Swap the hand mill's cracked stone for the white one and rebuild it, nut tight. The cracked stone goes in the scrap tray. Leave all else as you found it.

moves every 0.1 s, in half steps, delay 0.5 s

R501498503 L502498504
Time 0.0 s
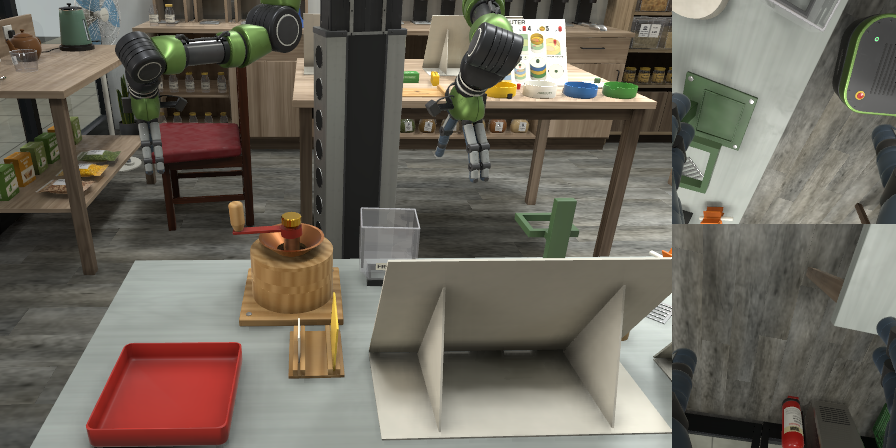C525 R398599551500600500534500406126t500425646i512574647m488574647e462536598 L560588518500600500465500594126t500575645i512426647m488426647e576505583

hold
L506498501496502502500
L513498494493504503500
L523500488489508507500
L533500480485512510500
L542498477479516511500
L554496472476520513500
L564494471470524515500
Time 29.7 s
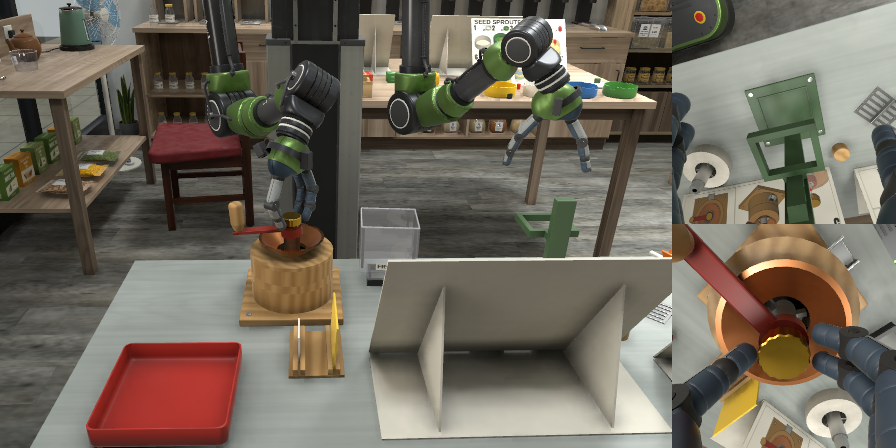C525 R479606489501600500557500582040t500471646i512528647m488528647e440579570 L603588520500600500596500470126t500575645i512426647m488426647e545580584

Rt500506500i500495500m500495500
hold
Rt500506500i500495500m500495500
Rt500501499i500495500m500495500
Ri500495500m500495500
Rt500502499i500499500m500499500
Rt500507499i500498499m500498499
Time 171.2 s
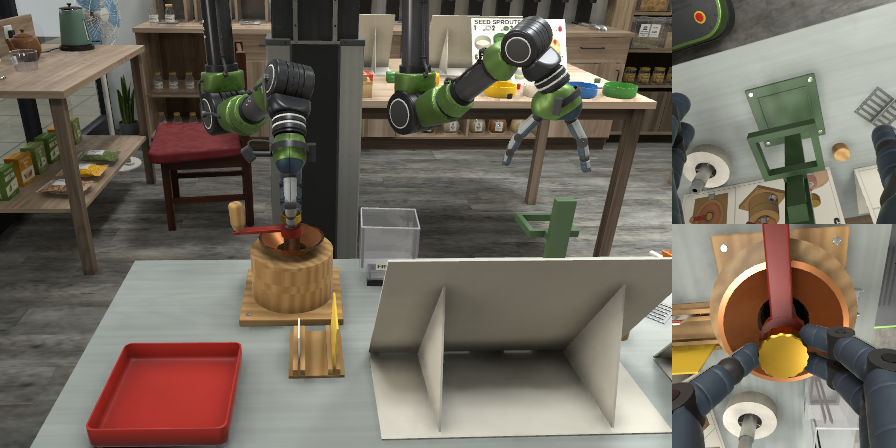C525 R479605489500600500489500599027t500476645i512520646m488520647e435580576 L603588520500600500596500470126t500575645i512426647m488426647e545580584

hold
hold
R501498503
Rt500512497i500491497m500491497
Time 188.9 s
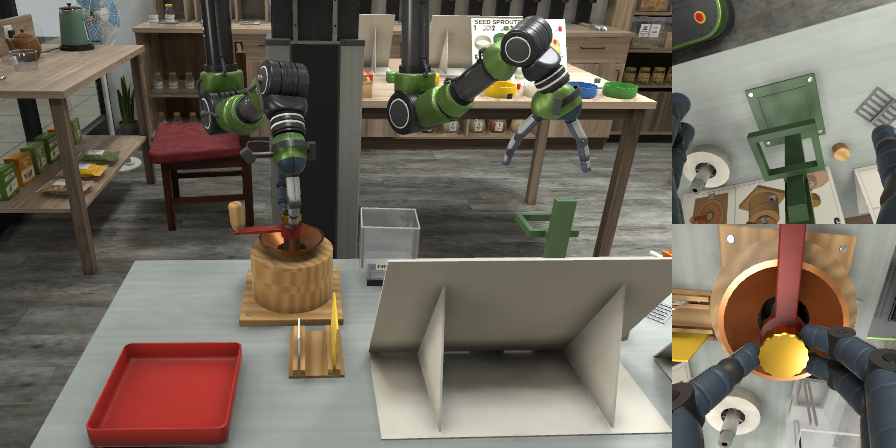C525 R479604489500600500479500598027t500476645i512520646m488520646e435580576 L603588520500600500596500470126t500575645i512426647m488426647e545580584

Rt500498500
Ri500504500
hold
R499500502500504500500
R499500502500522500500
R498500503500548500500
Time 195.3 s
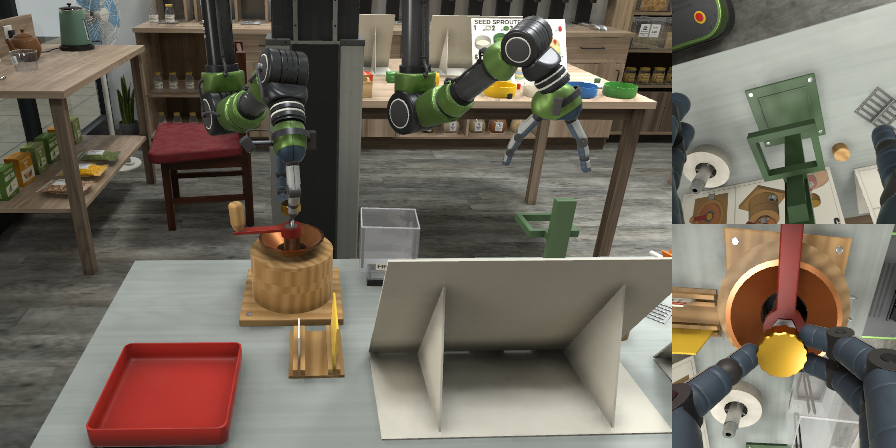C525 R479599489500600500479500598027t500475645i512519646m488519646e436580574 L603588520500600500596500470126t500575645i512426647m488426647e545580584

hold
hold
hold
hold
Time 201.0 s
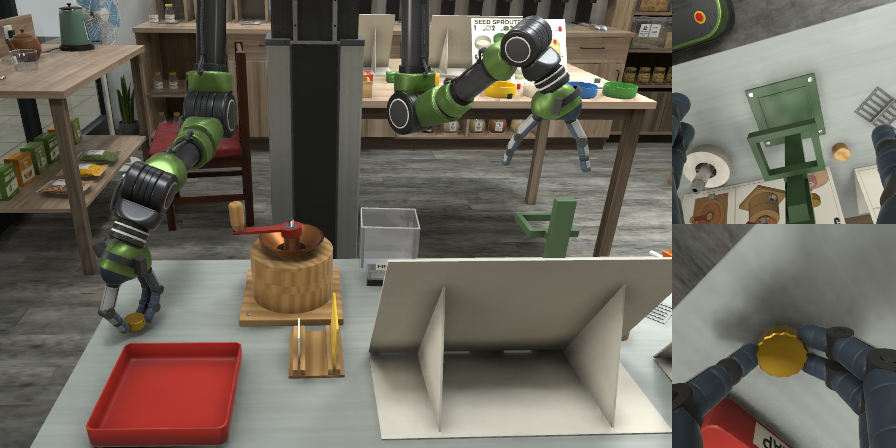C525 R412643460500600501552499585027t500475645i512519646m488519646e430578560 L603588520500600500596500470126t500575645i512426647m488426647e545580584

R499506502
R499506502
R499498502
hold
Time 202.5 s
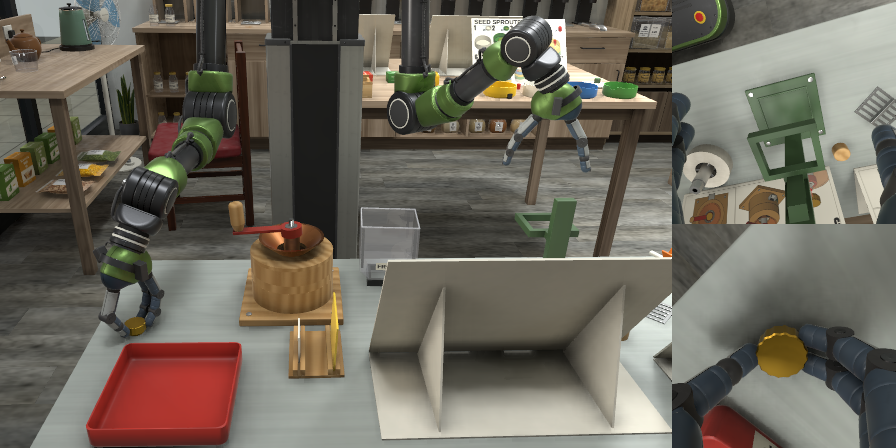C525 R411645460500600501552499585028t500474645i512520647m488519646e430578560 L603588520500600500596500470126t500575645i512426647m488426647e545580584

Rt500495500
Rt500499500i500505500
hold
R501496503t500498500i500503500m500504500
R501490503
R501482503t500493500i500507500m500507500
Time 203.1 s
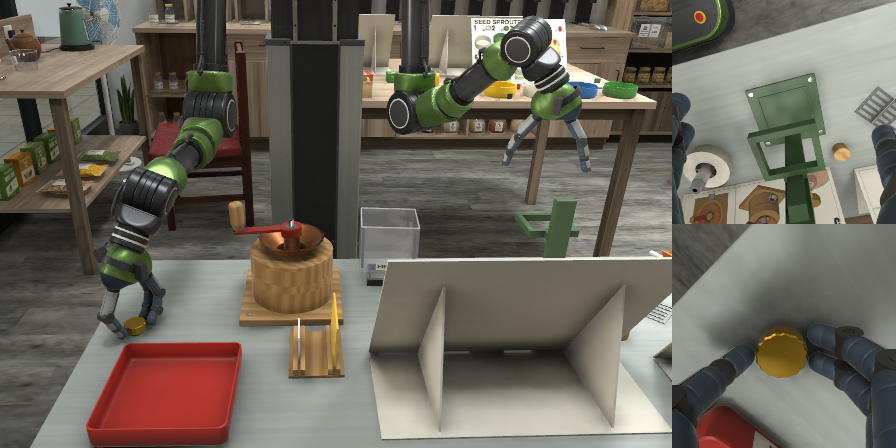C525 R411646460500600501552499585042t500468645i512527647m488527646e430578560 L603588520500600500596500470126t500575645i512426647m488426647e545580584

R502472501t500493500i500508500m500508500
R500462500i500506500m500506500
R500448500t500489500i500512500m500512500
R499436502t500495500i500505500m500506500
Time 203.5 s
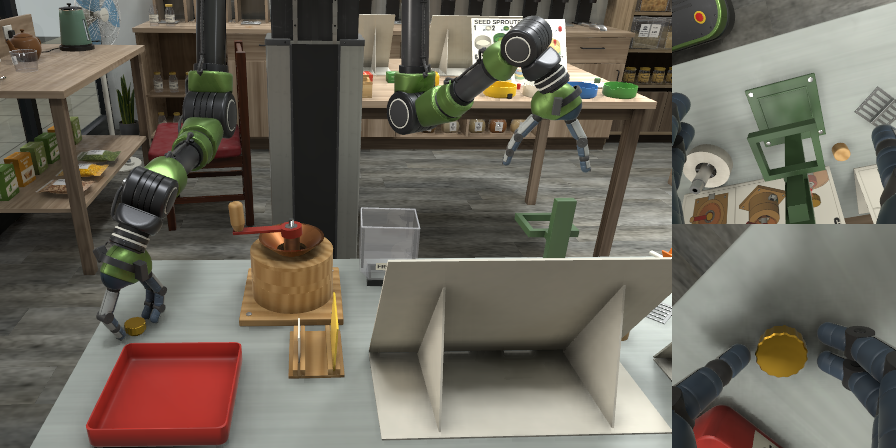C525 R411645460500600501552499585050t500466645i512533647m488532646e430578560 L603588520500600500596500470126t500575645i512426647m488426647e545580584

R499422502t500488500i500512500m500512500
R499416502t500496500i500504499m500504500
R499416502t500488500i500511499m500511500
R496426502t500495500i500505500m500505500
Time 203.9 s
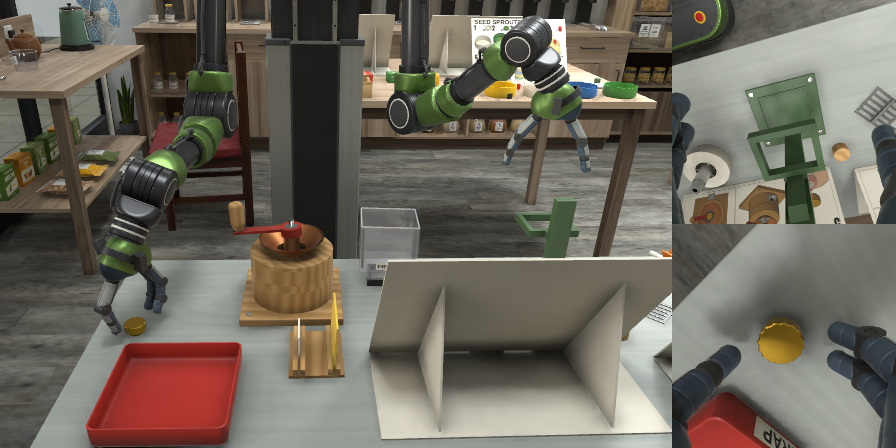C525 R412640460501600500552499585064t500459645i512540647m488540646e430578560 L603588520500600500596500470126t500575645i512426647m488426647e545580584

R496442502500500500500t500488500i500512500m500512500
R497462501t500484500i500517500m500516500
Rt500485501i500514501m500514501
R499492502t500489500i500512499m500512499
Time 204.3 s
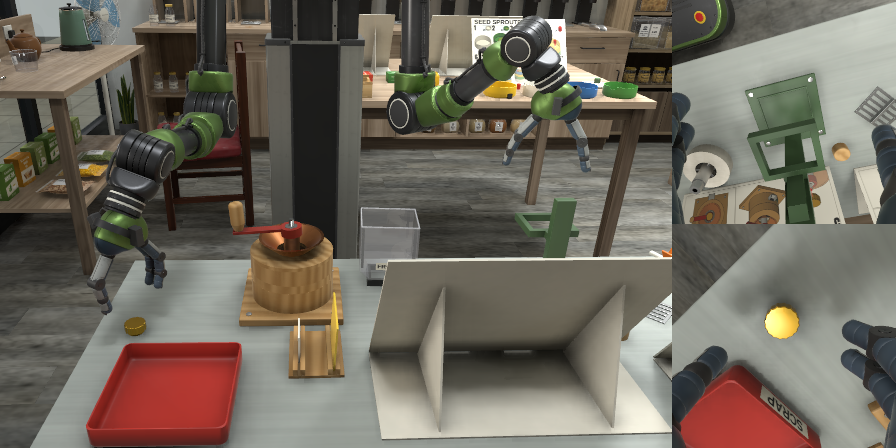C525 R412628460500600500552500585084t500449645i512550647m488550647e430578561 L603588520500600500596500470126t500575645i512426647m488426647e545580584

R499496502t500494500i500506500
hold
Rm500502500
hold
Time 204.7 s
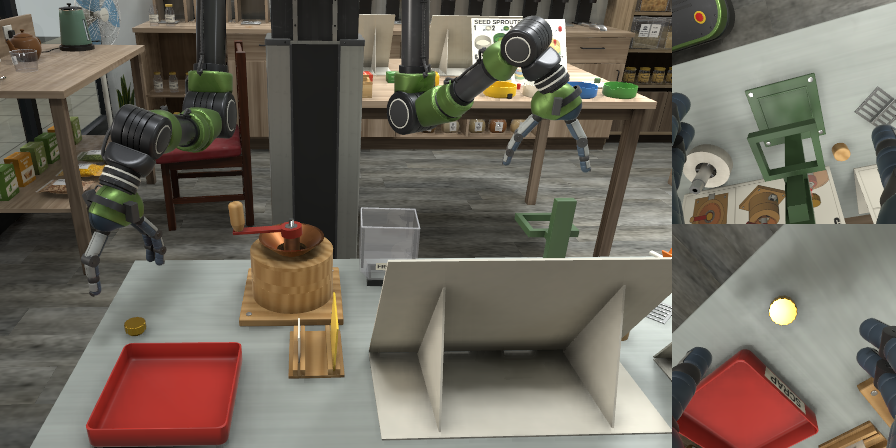C525 R411619460500600500552500585115t500433646i512566647m488565647e430578560 L603588520500600500596500470126t500575645i512426647m488426647e545580584

L487498499500506500500t500499500i500501500m500501500
L473494495500512500500t500497500i500503500m500503500
L447492491500522500500t500495502i500504502m500504502
L427488486500530500500t500499500i500501500m500501500
L412490484499536502500t500496501i500503501m500503501
L406490481499538502500t500485504i500512503m500512503
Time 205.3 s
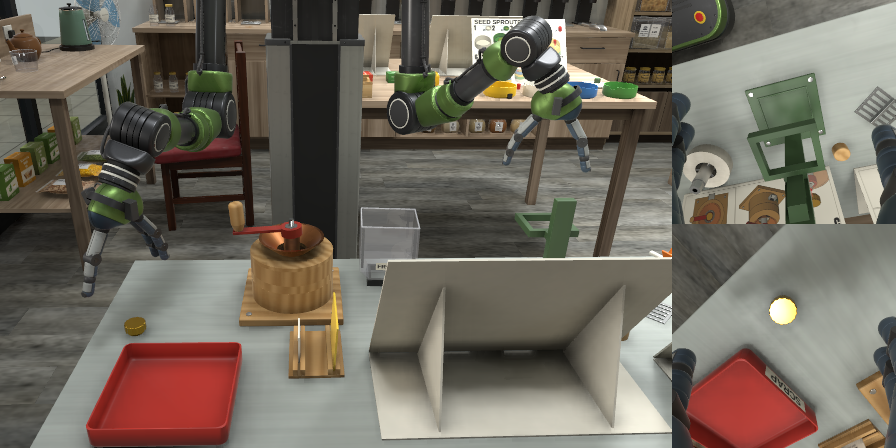C525 R411618460500600500552500585126t500425646i512575647m488574646e430577559 L603588520500600500596500470126t500575645i512426647m488426647e545580584

L405494482499538502500t500497499i500503499m500503499
L406498481499538502500t500500498
L406498481499536502500t500504497i500498498m500498498
L405498480499536502500t500498500i500501500m500501500
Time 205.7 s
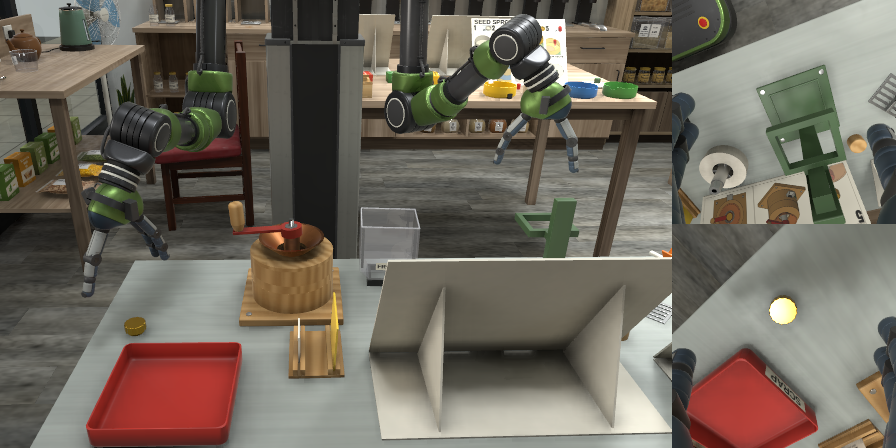C525 R411618460500600500552500585126t500425646i512574647m488574647e430577559 L596587519500600500592500460126t500572646i512429648m488429648e543580587

L405496480500534500500t500484503i500512502m500512502
L406498478500532500500t500496500i500504500m500504500
L407498479499532502500t500499499i500502499m500502499
L409500477499530502500t500503499i500498499m500498499
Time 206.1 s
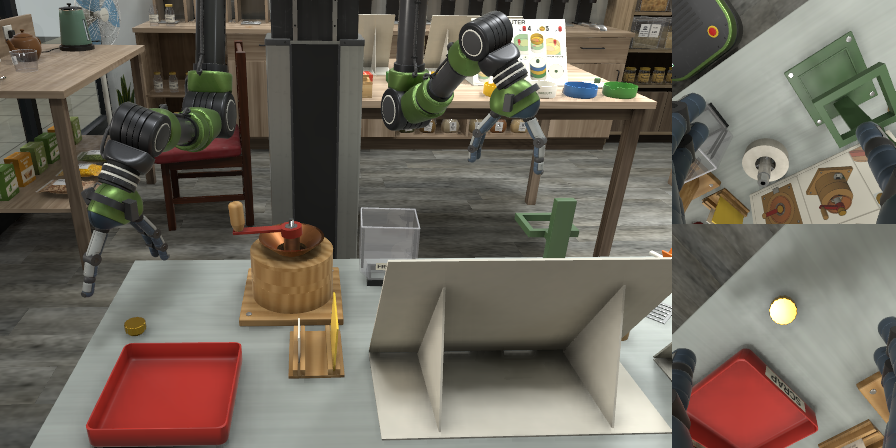C525 R411618460500600500552500585126t500425646i512574647m488574647e430577559 L580586515500600500581500441113t500565647i512435648m488435648e541580591

L409500480501530503500t500489501i500508501m500508501
L409498480501528503500t500498499i500503499m500503499
L406498481499526502500t500499499
L406500478499524502500t500501498i500501499m500501499
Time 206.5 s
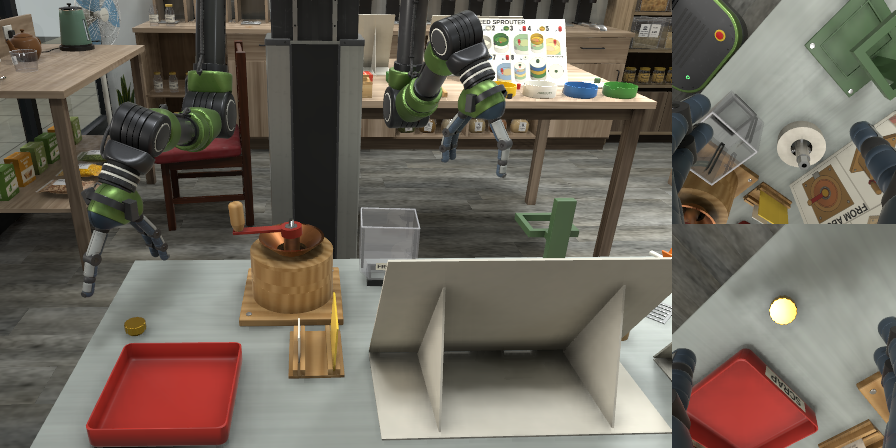C525 R411618460500600500552500585126t500425646i512574647m488574647e430577559 L564586511501600500567500426099t500557648i512441648m488441648e542580594

L404502477499524502500t500499500i500501500m500501500
L404504477499524502500t500488501i500509501m500509501
L405506480499524502500t500496500i500505500m500505500
L405506480499522502500t500497500
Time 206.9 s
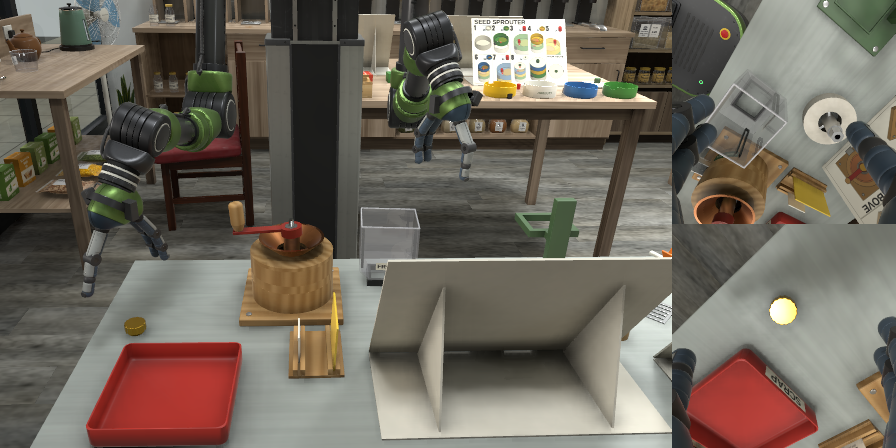C525 R411618460500600500552500585126t500425646i512574647m488574647e430577559 L548586507501600501553500415093t500554647i512444648m488444648e543580592

L404506481501522503500
L404506481501522503500t500491499i500507500m500507500
L405508480501520503500t500497500i500504500m500504500
L406510478499520502500t500496500i500504500m500504500
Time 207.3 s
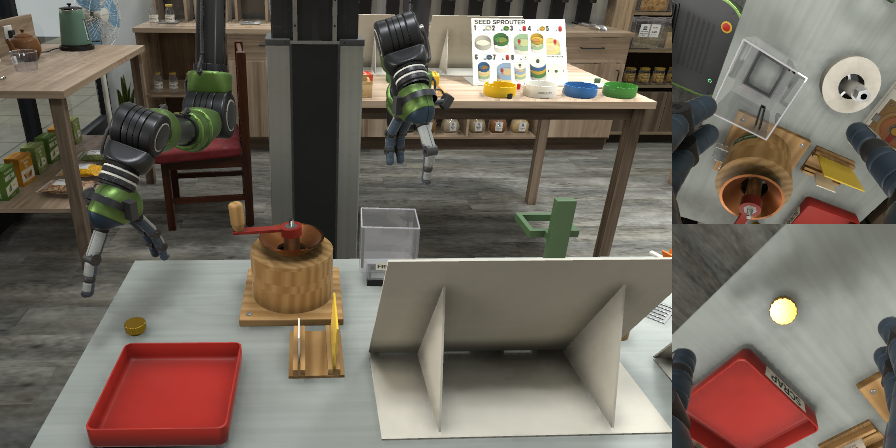C525 R411618460500600500552500585126t500425646i512574647m488574647e430577559 L532586503501600500540500408092t500554646i512445647m488445647e542580587

L407512476499518502500t500498500
L406514478500518500500t500489499i500507500m500507500
L407516476500516500500t500496500i500505500m500505500
L407516476499516502500t500497500i500505500m500505500
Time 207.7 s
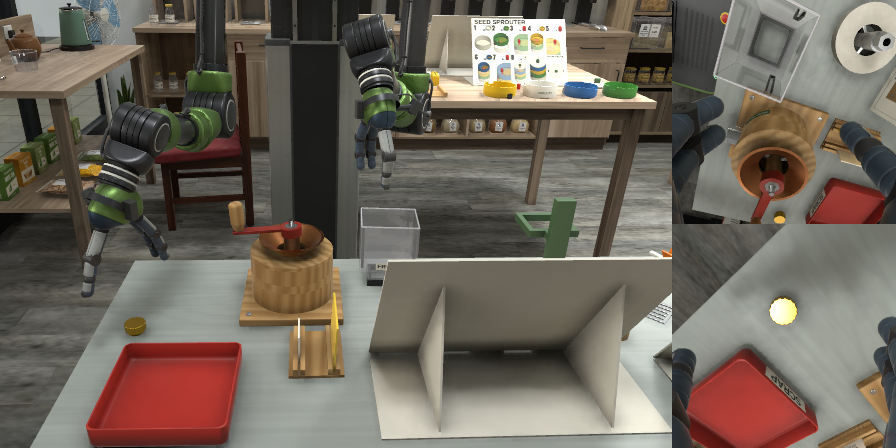C525 R411618460500600500552500585126t500425646i512574647m488574647e430577559 L516587499500600500528500404082t500549646i512450647m488450647e540580582

L415514479499514502500t500498500
L425512480499512502500t500492499i500505500m500505500
L443508486499508502500t500499500i500501500m500501500
L459506491499506502500t500502500i500502500m500502500
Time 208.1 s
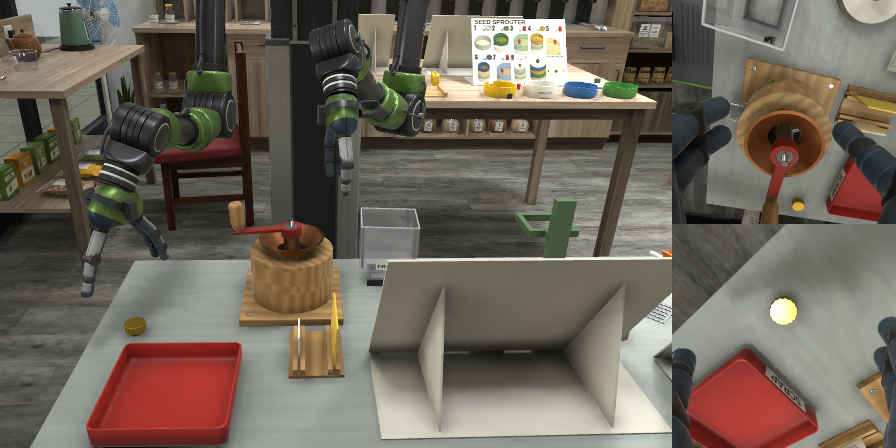C525 R411618460500600500552500585126t500425646i512574647m488574647e430577559 L499589495501600500517500401072t500543646i512454647m488454647e535579575

L476504497
hold
hold
hold
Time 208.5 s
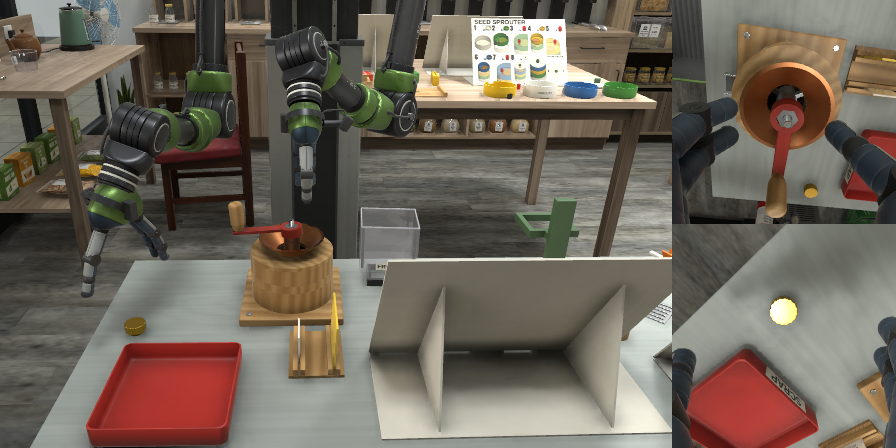C525 R411618460500600500552499585126t500425646i512574647m488574647e430577559 L484592491501600500508500400061t500538645i512460647m488460647e528577569

L502506501
L503514502502500501500t500499500
L504528500t500495499i500504499m500504499
L504536500t500498500i500503500m500503500
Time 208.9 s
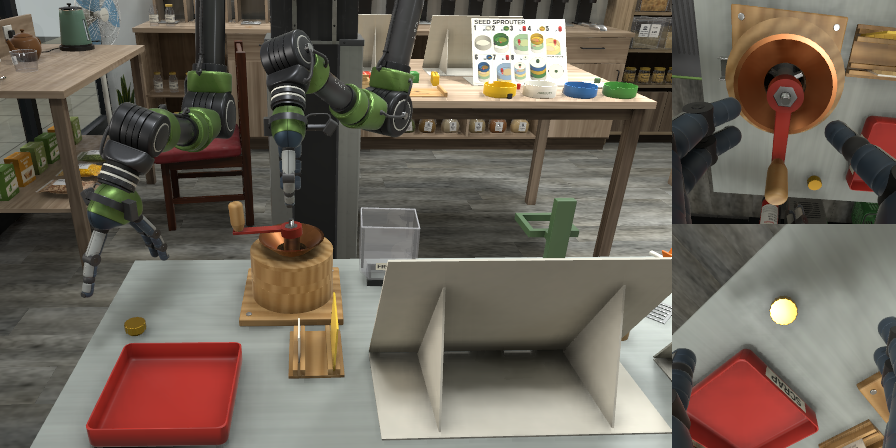C525 R411618460501600500552499585126t500425646i512574647m488574647e430577559 L479593489500600500506500400061t500539645i512461647m488461647e526576567

L504542500t500493499i500505499m500505499
L504544500t500500501i500500501m500500501
L502546501i500501500m500501500
L502544501t500502500
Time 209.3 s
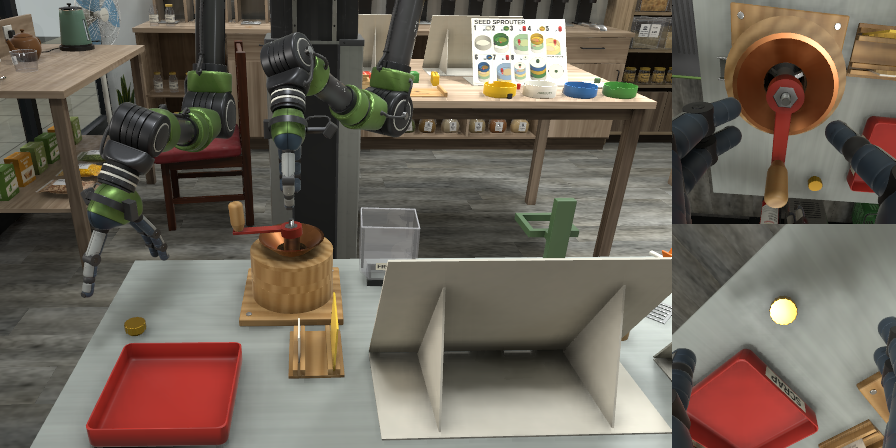C525 R411618460501600500552499585126t500425646i512574647m488574647e430577559 L479595489500600500506500400061t500539645i512461647m488461647e526576568

L502540501
L503534502
L503526502
L503518502
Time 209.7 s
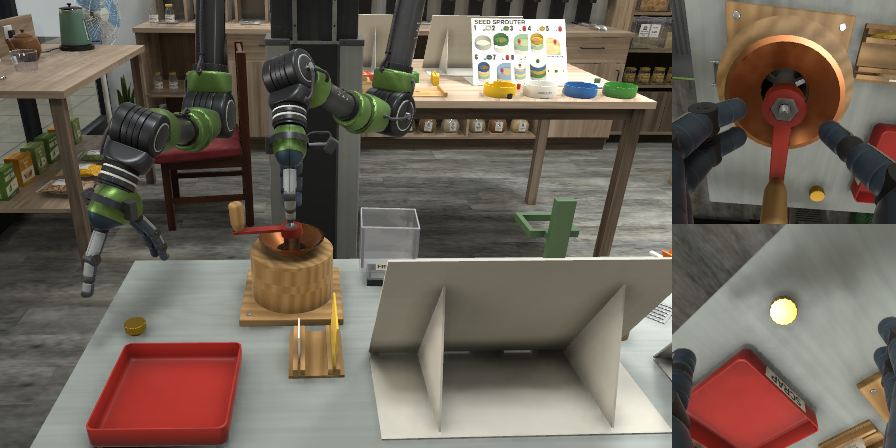C525 R411618460501600500552499585126t500425646i512574647m488574647e430577559 L479602489500600501505501400053t500535645i512465647m488465647e528577569

L502510501
hold
hold
hold
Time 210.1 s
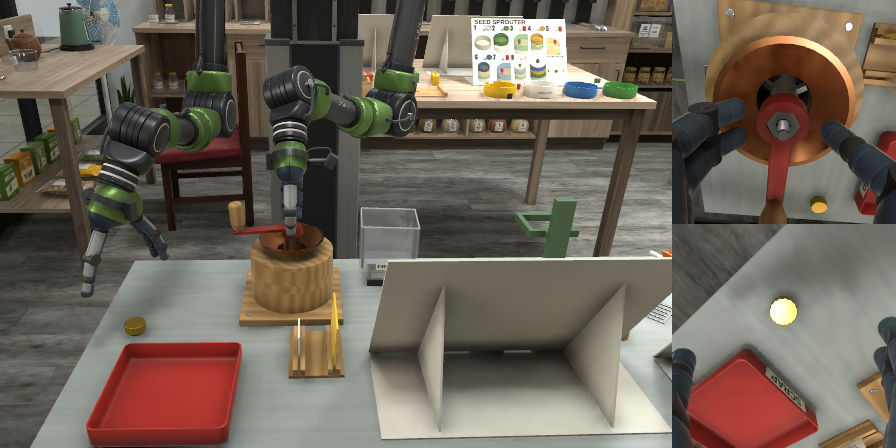C525 R411618460501600500552499585126t500425646i512574647m488574647e430577559 L479609489500600501505501400054t500536645i512465647m488465647e529578571

hold
hold
Lt500495500i500505500m500505500
hold
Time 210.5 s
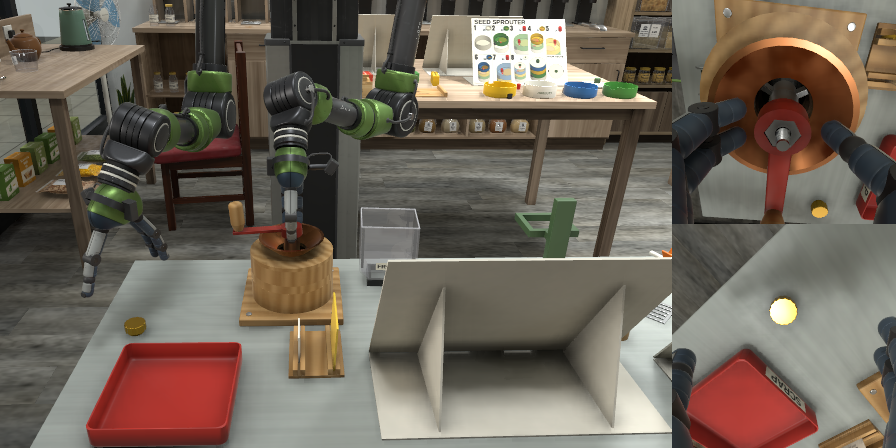C525 R411618460501600500552499585126t500425646i512574647m488574647e430577559 L479611489500600501505501400054t500536645i512465647m488465647e530578572

Li500505500m500505500
Lt500496500i500505500m500505500
Lt500496500i500505500m500505500
Lt500496500i500505500m500505500
Lt500496500i500505500m500505500
Lt500496500i500505500m500505500
Lt500501500i500505500m500505500
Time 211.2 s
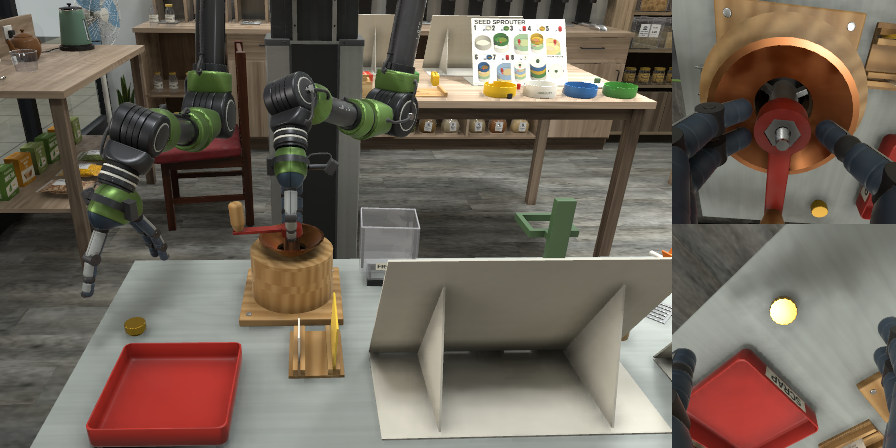C525 R411618460501600500552499585126t500425646i512574647m488574647e430577559 L479611489500600501505501400045t500532645i512470647m488470647e530578572

Li500505500m500505500
Lt500499500i500501500m500501500
Lt500488497i500508497m500508497
Lt500477492i500516494m500516494
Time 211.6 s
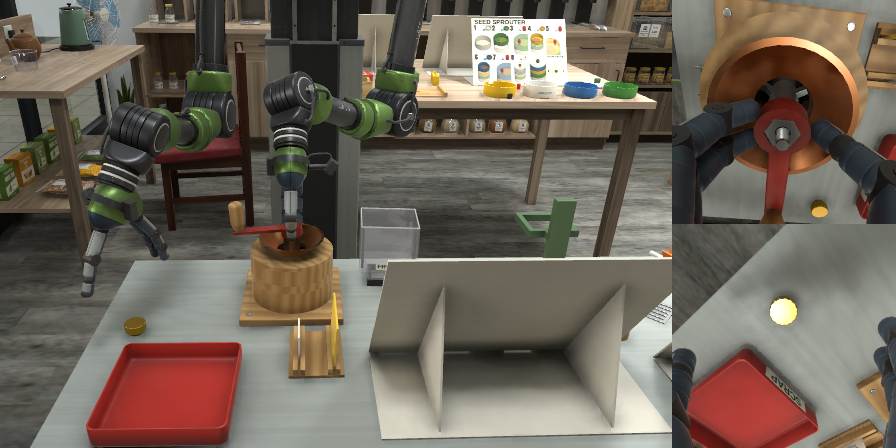C525 R411618460501600500552499585126t500425646i512574647m488574647e430577559 L479611489500600501505501400035t500528645i512475647m488475647e530578572

Lt500470487i500522491m500523491
Lt500472488
Li500522491m500523491
hold
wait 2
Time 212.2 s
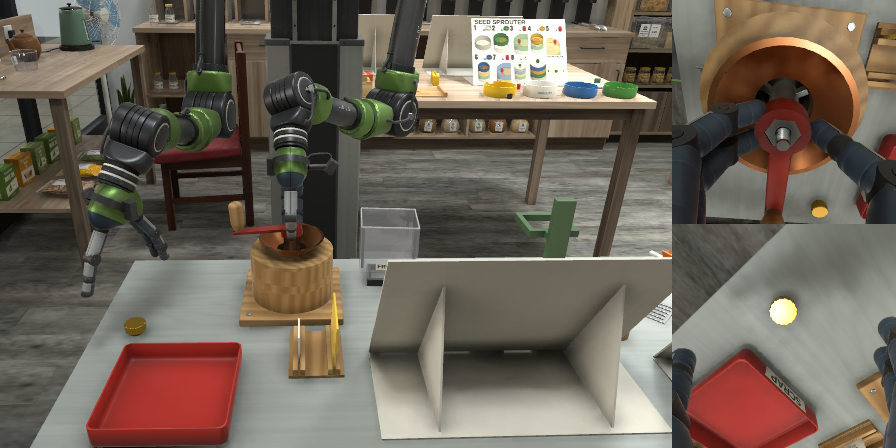C525 R411618460501600500552499585126t500425646i512574647m488574647e430577559 L479611489500600501505501400030t500526645i512479646m488478646e530578572

hold
L501494503
L501492503
L501488503
L501484503
L501480503
L502480504
L502480504
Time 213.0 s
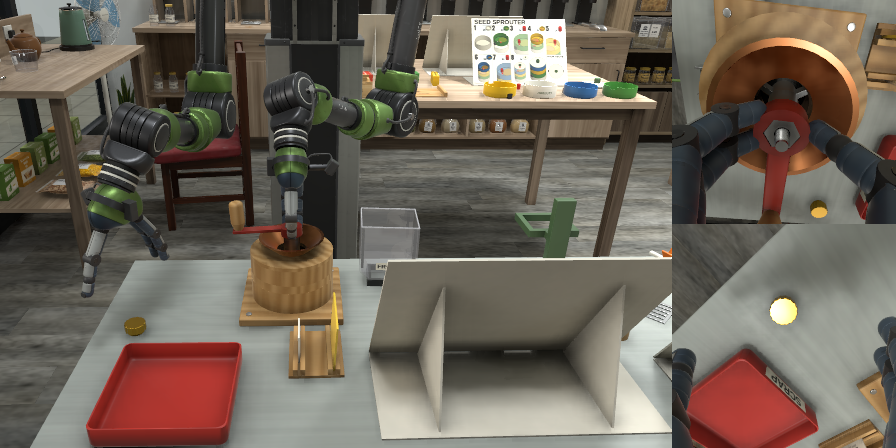C525 R411618460501600500552499585126t500425646i512574647m488574647e430577559 L479611489500600501506501400029t500525644i512480646m488478646e530578572

L503480502
L502480501i500519492m500524490
L503484502
L503490502t500479492i500513496
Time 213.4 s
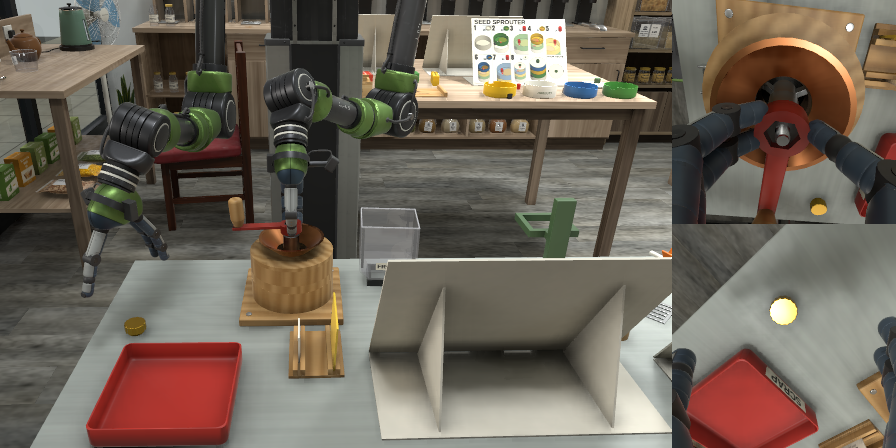C525 R411618460501600500552499585126t500425646i512574647m488574647e430577560 L479609489500600501506501400027t500524644i512481646m488478646e530578572

Lt500483494i500509497m500523491
Lt500486496i500507498m500520492
L501498503
hold
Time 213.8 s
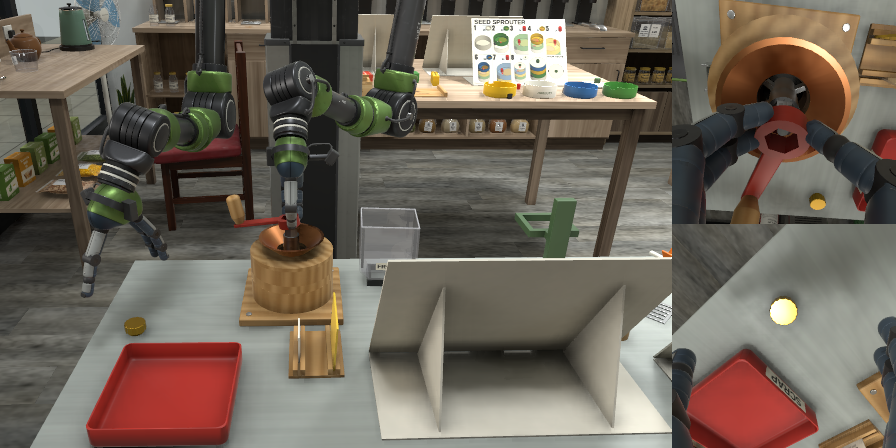C525 R411618460501600500552499585126t500425646i512574647m488574647e430577560 L479606489500600500506500400024t500522643i512485644m488477647e529577571

hold
hold
hold
hold
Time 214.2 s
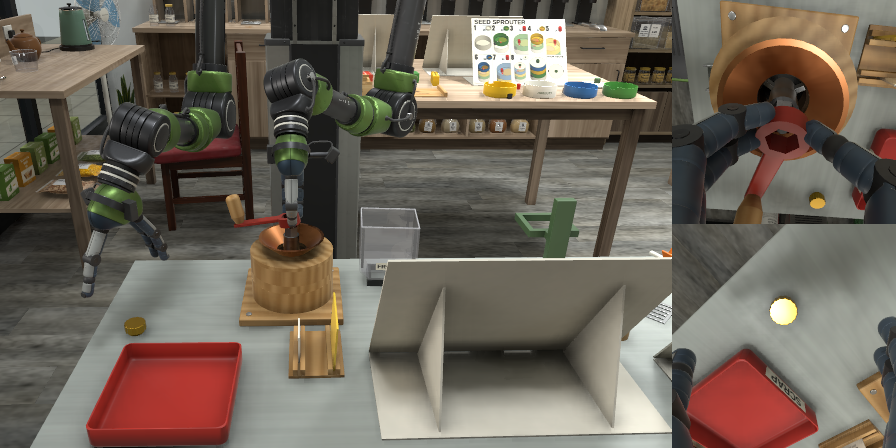C525 R411618460501600500552499585126t500425646i512574647m488574647e430577559 L480605489500600501505501400023t500521643i512485644m488478647e529577571

Li500506499
hold
hold
hold
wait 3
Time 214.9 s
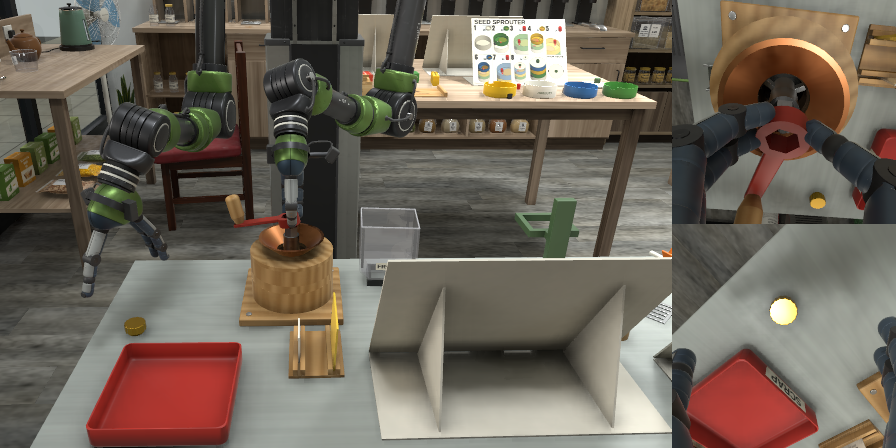C525 R411618460501600500552499585126t500425646i512574647m488574647e430577559 L480605489500600501505501400023t500521644i512485644m488478647e529577571

hold
hold
hold
hold
Li500505498m500521491
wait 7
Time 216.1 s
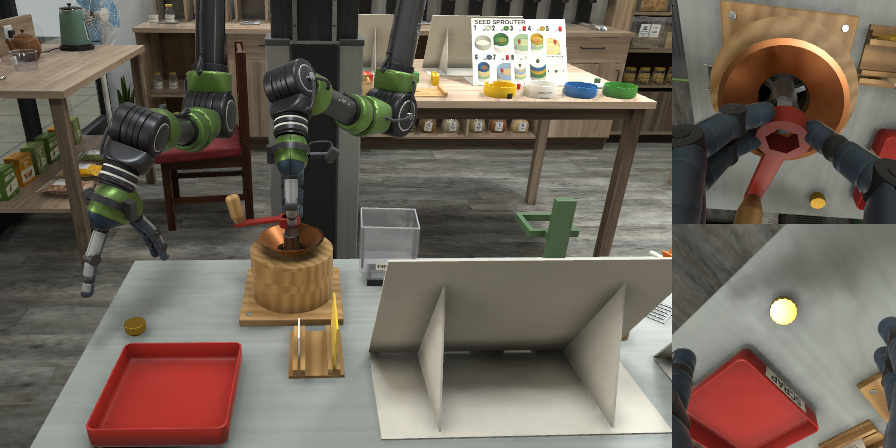C525 R411618460501600500552499585126t500425646i512574647m488574647e430577559 L480605489500600501505501400023t500522644i512485644m488478646e529577571

hold
hold
hold
Li500504499m500521491
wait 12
Li500503500m500522490
hold
hold
hold
hold
hold
hold
hold
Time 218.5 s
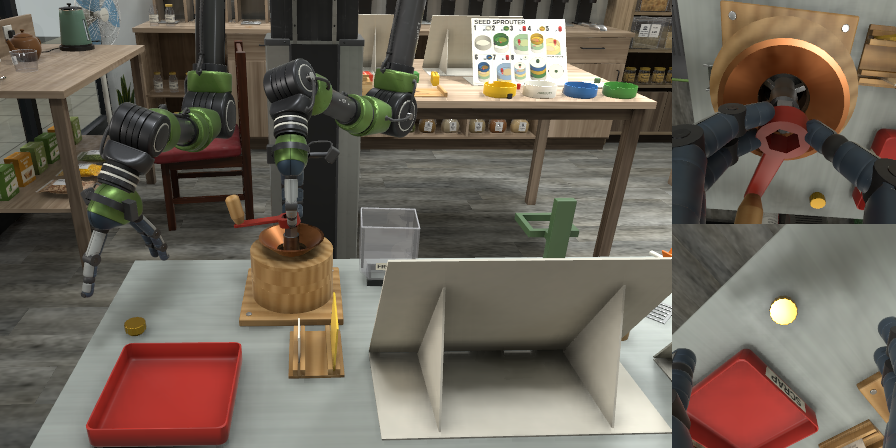C525 R411618460501600500552499585126t500425646i512574647m488574647e430577559 L480605489500600501505501400023t500522644i512485645m488478646e529577571

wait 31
Li500503500m500523489
hold
hold
hold
hold
hold
hold
hold
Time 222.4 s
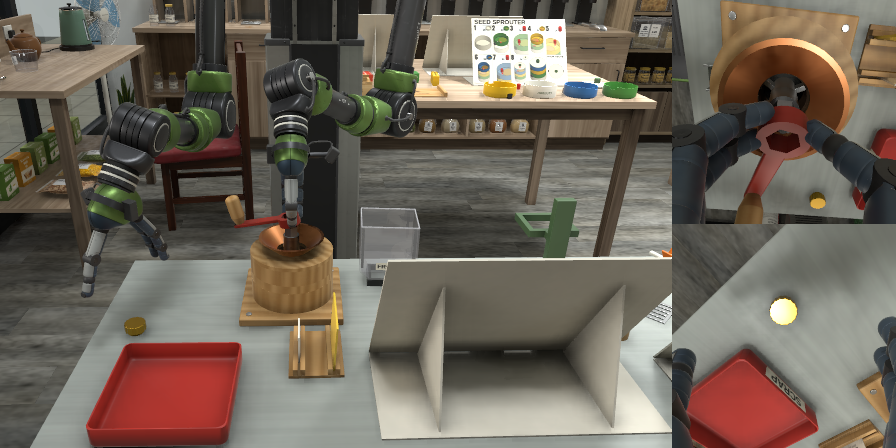C525 R411618460501600500552499585126t500425646i512574647m488574647e430577559 L480605489500600501505501400023t500522644i512485646m488478646e529577571

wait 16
L502484501
L502466501
L502444501
L503430502499498502500
L516430508499490502500t500482494i500506499m500525489
L536442515500482500500t500480492i500508497m500527487
L555460522500476500500t500477490i500510496m500528486
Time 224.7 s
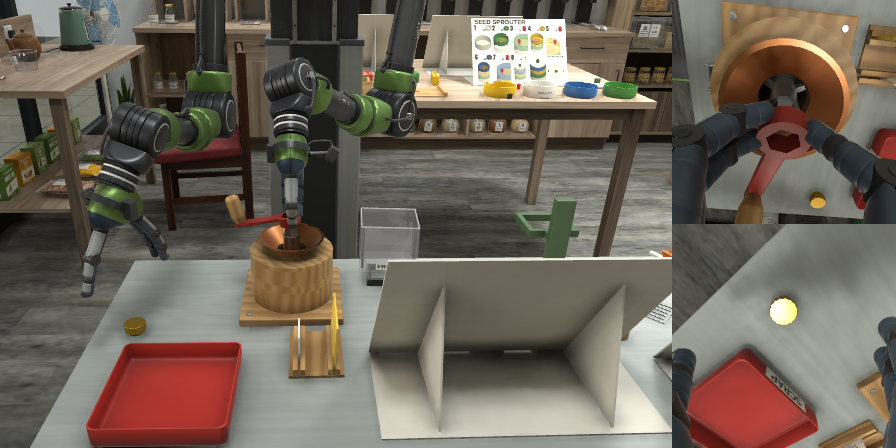C525 R411618460501600500552499585126t500425646i512574647m488574647e430577559 L480604489500600501505501400023t500522644i512485646m488478646e529577571

L570474524500470500500
L578486526500466500500i500509497
L580490525500466500500
L579492527500466500500
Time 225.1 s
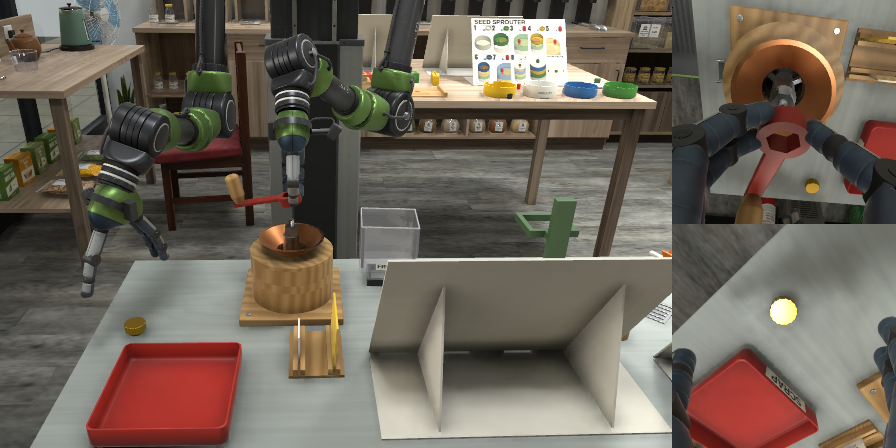C525 R411618460501600500552499585126t500425646i512574647m488574647e430577559 L481594489499600500508500400023t500522644i512485646m488478646e527577568

L578492529501466498500
L580494530501464498500
L582496531500464500500
L585498530500464500500
